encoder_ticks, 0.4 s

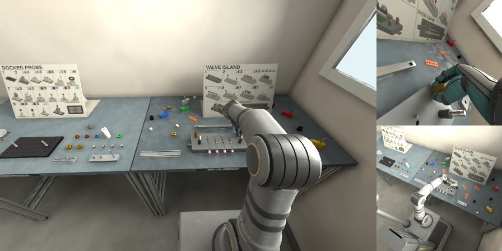R joints 0 12 -5 106 -42 53 90, 484 -119 42, 1 0 -100, 34 -94 0, 11, tips 6 26 103, 20 47 104, 6 53 106. Torso joints 425. Base. Camera 22 156 551, 72 -2 -70, -3 -100 0
2044,2181,1997,3259,1571,2655,3068,11,6,26,103,20,47,104,6,53,106,425,0,0,2048

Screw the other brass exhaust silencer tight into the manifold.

2046,2180,1996,3259,1574,2656,3064,28,11,17,104,21,61,105,4,60,106,425,0,0,2048
